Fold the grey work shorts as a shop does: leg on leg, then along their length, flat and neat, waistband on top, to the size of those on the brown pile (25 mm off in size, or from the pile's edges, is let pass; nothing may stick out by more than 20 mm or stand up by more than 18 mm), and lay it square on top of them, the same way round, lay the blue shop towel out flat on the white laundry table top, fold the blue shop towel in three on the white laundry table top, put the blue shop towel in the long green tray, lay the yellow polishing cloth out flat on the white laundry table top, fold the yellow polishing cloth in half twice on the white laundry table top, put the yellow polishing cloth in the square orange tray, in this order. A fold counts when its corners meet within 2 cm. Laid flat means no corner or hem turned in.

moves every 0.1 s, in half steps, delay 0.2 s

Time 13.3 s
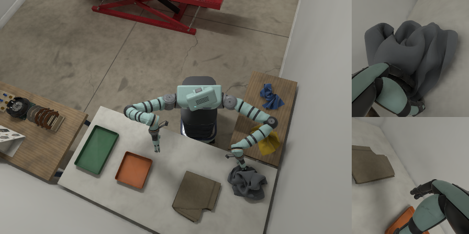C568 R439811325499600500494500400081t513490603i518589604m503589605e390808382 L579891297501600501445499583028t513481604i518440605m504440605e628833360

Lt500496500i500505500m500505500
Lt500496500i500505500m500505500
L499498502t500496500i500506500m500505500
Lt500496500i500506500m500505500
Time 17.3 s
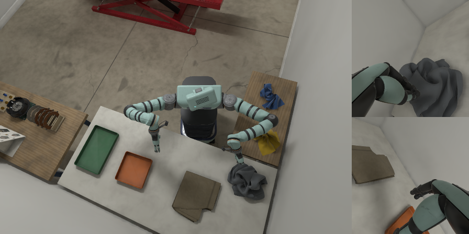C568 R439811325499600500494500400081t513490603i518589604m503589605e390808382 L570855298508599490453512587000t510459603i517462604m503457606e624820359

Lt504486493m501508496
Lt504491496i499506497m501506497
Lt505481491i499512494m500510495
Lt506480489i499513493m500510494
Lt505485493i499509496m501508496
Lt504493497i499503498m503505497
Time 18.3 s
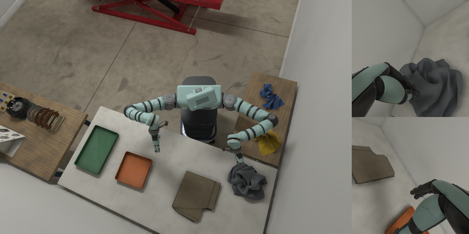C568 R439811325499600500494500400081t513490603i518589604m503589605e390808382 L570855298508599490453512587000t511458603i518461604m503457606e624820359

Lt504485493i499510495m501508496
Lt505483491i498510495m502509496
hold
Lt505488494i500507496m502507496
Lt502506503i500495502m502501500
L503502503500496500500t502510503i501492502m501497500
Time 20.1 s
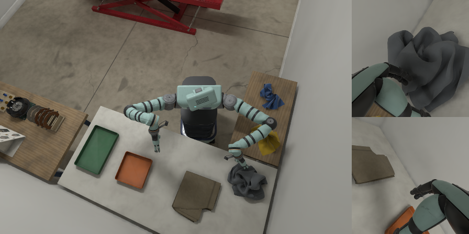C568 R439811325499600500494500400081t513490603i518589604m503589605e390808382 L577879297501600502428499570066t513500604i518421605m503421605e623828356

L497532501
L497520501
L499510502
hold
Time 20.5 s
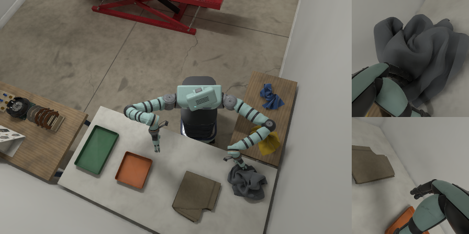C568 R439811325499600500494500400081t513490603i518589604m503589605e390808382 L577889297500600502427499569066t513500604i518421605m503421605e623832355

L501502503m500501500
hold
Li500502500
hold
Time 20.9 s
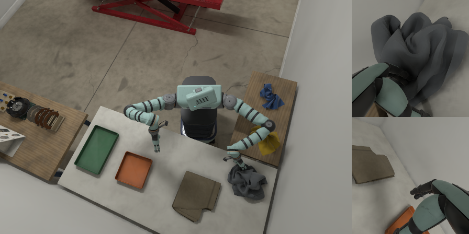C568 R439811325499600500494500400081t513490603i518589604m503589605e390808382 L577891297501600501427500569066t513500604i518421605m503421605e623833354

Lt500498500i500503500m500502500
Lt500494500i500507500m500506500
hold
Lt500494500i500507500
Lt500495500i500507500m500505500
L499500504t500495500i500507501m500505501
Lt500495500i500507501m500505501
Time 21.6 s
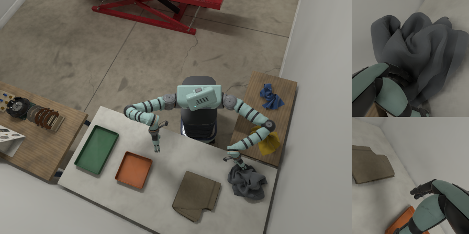C568 R439811325499600500494500400081t513490603i518589604m503589605e390808382 L577891297501600501427500569056t513494604i518425605m503425605e623833354

Lt500495500m500505500
Lt500496500i500505500m500505500
Lt500496500i500505500m500505500
Lt500497500m500505500
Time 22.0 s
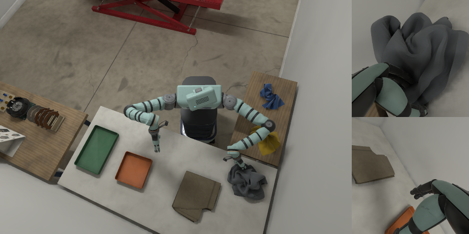C568 R439811325499600500494500400081t513490603i518589604m503589605e390808382 L577891297501600501427500569046t513488604i518430605m503430605e623833354

Lt500497500i500505500m500505500
Lt500497500i500505500m500505500
Lt500497500m500505500
Lt500497500i500505500m500505500
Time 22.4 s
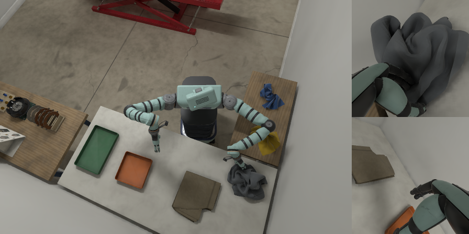C568 R439811325499600500494500400081t513490603i518589604m503589605e390808382 L577891297501600501427500569038t513484604i518431605m503435605e623833354

Lt500497500i500505500m500505500
Lt500497500i500505500m500505500
Lt500497500i500505500m500505500
Lt500496500i500505500m500505500
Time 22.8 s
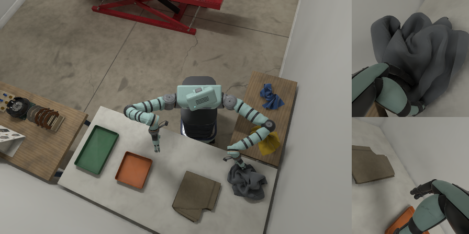C568 R439811325499600500494500400081t513490603i518589604m503589605e390808382 L577891297501600501427500569031t513481604i518434605m503440605e623833354

Lt500496500i500505500m500506500
Lt500496500i500506500m500506500
Lt500496500i500506500m500506500
Li500506500m500506499
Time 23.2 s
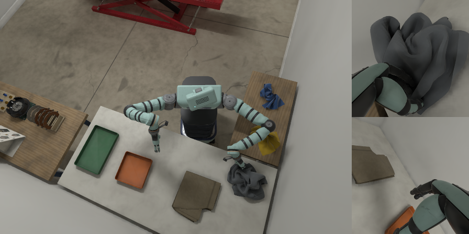C568 R439811325499600500494500400081t513490603i518589604m503589605e390808382 L577891297501600501427500569023t513477604i518438606m503446606e623833354

Lt500496500i500506500m500507499
Lt500496500i500506500m500506500
Lt500496500i500507500m500506500
Lt499495500i500507500m500506500
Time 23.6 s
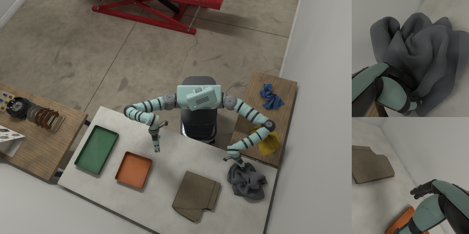C568 R439811325499600500494500400081t513490603i518589604m503589605e390808382 L577891297501600501427500569013t513473605i518443606m503452605e623833354

Lt499495500i500508499m500507499
Lt500494500i500509499
Lt500493499i500508499m500503498
Lt500497499
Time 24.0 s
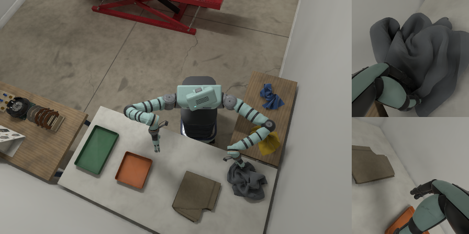C568 R439811325499600500494500400081t513490603i518589604m503589605e390808382 L577890297501600501427499569005t513471605i518449606m503457607e623833354

Lt501486496i499507497m501507497
Lt502475490i499514493m502511495
Lt504465482i498521489m502514493
Lt504463479i498521489m503514492
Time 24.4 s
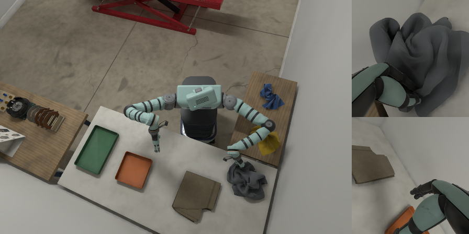C568 R439811325499600500494500400081t513490603i518589604m503589605e390808382 L577890297500600502427499569001t513470606i518454606m503458606e623833354

Lt504464479
hold
hold
hold
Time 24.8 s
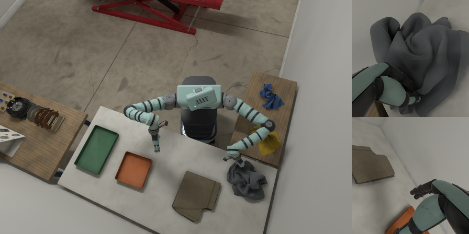C568 R439811325499600500494500400081t513490603i518589604m503589605e390808382 L577890297500600502428499569000t514468605i518456605m503461606e623833354

hold
L501498503
L499494502
L500488500i498521488
L500482500
L501480503
L501480503
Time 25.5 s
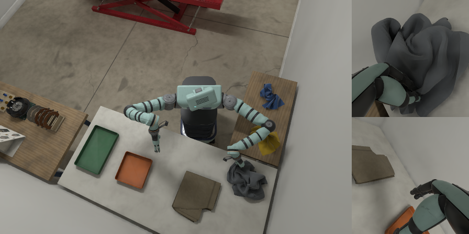C568 R439811325499600500494500400081t513490603i518589604m503589605e390808382 L576889297500600502428499569000t514467605i518455605m503461606e623832354

L501482503
L501482503
L499482502
L499482502
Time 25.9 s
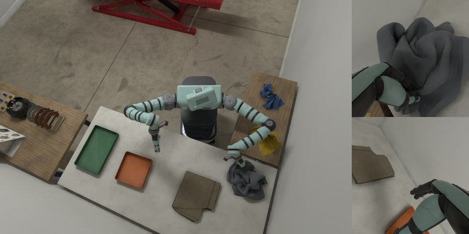C568 R439811325499600500494500400081t513490603i518589604m503589605e390808382 L577886297500600502428499569000t514467605i517455605m503461606e623831355

L499480502
L499480502
L501484503
L501488503
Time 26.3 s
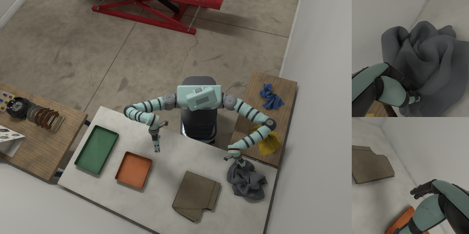C568 R439811325499600500494500400081t513490603i518589604m503589605e390808382 L577882297500600502428499569000t514467605i517455605m503461606e623829355

hold
hold
hold
L499484502499500497500
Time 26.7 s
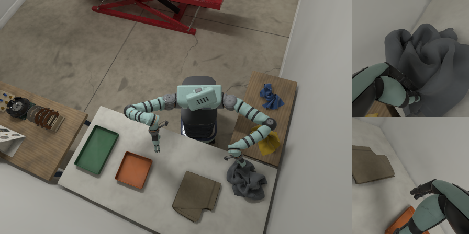C568 R439811325499600500494500400081t513490603i518589604m503589605e390808382 L577880297500600502428499569000t514467605i517455605m503461606e623828356

L499470502495502496500
L497456501493506496500
L497446503494508494500
L496442501492508491500
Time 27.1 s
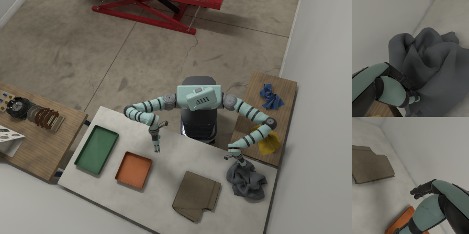C568 R439811325499600500494500400081t513490603i518589604m503589605e390808382 L577876297502600500428502570000t514467605i517455605m503461606e623827356

L496442499492506493500
L496442499492506493500
L496442501492508493500
L494442500492508493500
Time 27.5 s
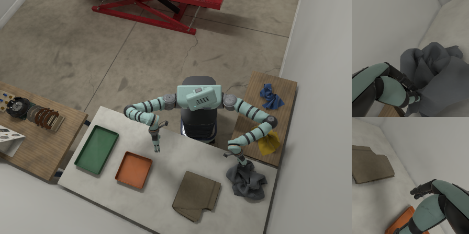C568 R439811325499600500494500400081t513490603i518589604m503589605e390808382 L576864296507600493433510573000t514467605i517455605m503461606e623822357

L494442500490506491500
L494444500490506493500
L494444498492506493500
L494444498492508493500
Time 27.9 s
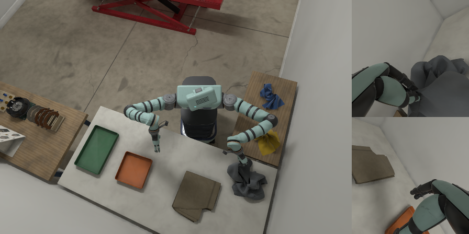C568 R439811325499600500494500400081t513490603i518589604m503589605e390808382 L575852296513598486438519576000t514467605i517455605m503461606e622818358

L494446500492508493500
L496446501492506493500
L494446500490506493500
L491448501490508492500
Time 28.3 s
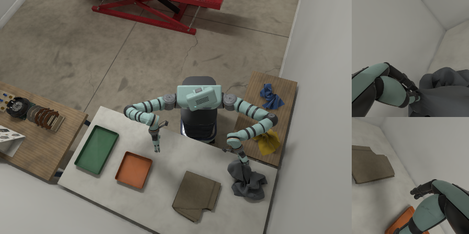C568 R439811325499600500494500400081t513490603i518589604m503589605e390808382 L574840295516596479443527578000t514467605i517455605m503462606e621815359

L492448499490508493500
L492450499489508494500
L490448499487510496500
L487448500487510494500
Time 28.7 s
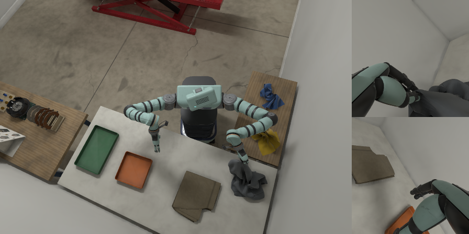C568 R439811325499600500494500400081t513490603i518589604m503589605e390808382 L572829294520593470449536579000t514466605i517455605m503462606e620812359

L486446504487508494500
L485444501487508496500
L485446499487510496500
L489446501487510496500
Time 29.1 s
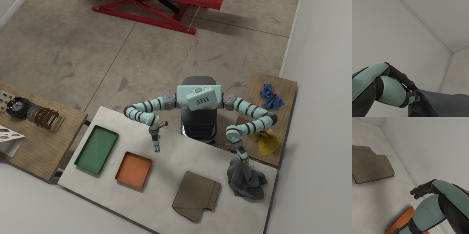C568 R439811325499600500494500400081t513490603i518589604m503589605e390808382 L570818294521589460456545578000t514466605i517455605m503462606e619810359

L489444503487510496500
L486442504487510494500
L486444506487508494500
L484446505487508496500
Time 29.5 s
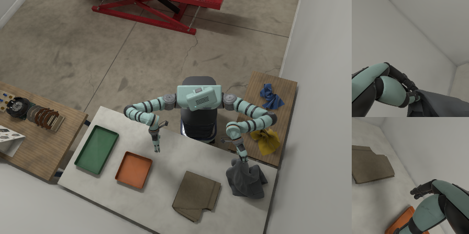C568 R439811325499600500494500400081t513490603i518589604m503589605e390808382 L567806293520584450464554576000t514466605i517455605m503462606e617808359

L482448505487510496500
L479450506487510496500
L479448506487510496500
L479448506487510496500
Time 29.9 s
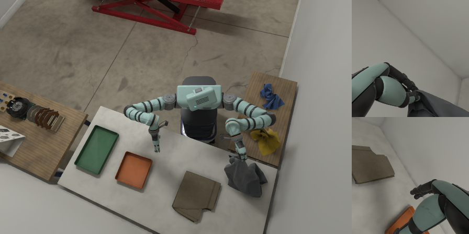C568 R439811325499600500494500400081t513490603i518589604m503589605e390808382 L563794293519578441471562573000t514466605i517455605m503462606e615806358

L479448506487510496500
L480448504487508494500
L480448504487508494500
L476448503487510496500
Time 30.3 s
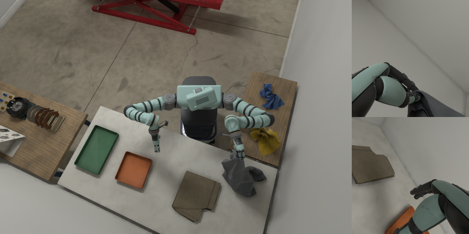C568 R439811325499600500494500400081t513490603i518589604m503589605e390808382 L558783294517572433479570569000t514466605i517455605m503462606e612804356

L476448503485510495500
L475450505485510495500
L477452505487510496500
L482462505490506497500
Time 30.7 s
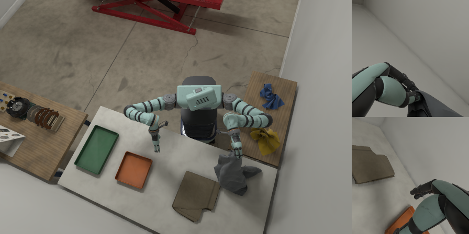C568 R439811325499600500494500400081t513490603i518589604m503589605e390808382 L553772294515564425486577563000t514466605i517455605m503462606e608802354

L487472506492504498500
L494484506
hold
hold
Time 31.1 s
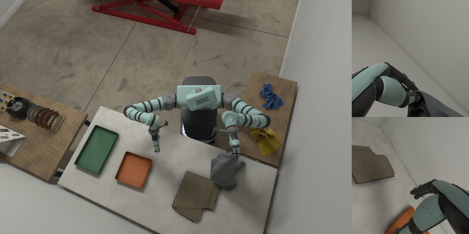C568 R439811325499600500494500400081t513490603i518589604m503589605e390808382 L549765294513559420491581558000t514466605i517455605m503462606e605800353

hold
hold
hold
hold
